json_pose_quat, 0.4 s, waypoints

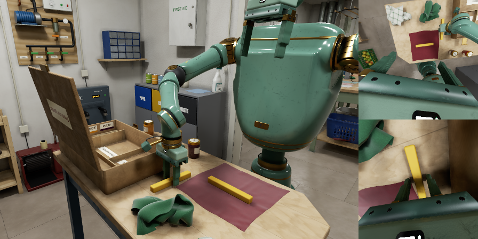R 529 -104 22, 0 0 -100, -6 -100 0, 41. L 443 119 432, 13 -4 -99, -34 -94 0, 110. Base. Camera 973 405 438, -65 -70 -30, -73 68 1
{"right": {"position": [0.529, -0.104, 0.022], "rotation": [0.000, -1.000, 0.032, 0.000], "gripper": 0.041}, "left": {"position": [0.443, 0.119, 0.432], "rotation": [0.011, 0.983, -0.173, 0.068], "gripper": 0.110}, "base": [0.000, 0.000, 0.000]}

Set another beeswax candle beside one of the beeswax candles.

{"right": {"position": [0.529, -0.104, 0.019], "rotation": [0.000, -1.000, 0.031, -0.002], "gripper": 0.011}}
